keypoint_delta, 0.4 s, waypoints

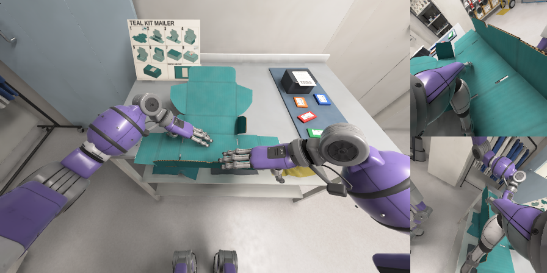R 147 429 167, -6 100 1, -97 -6 22, 96, tips 17 -31 113, 26 143 96, 5 153 102, -18 145 97. L -87 512 326, -7 100 1, -100 -7 3, 96, tips -21 21 109, 27 -144 97, 4 -157 96, -18 -144 98. Base. Head 0 54. Camera 1326, 0 81 58, 100 0 0

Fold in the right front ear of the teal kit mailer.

R565509454522486477531513507t500500500i500500500m499500500r500500500 L502506500493496496492503497t502504499i499502501m497510512r504505507 B500500500 E501500
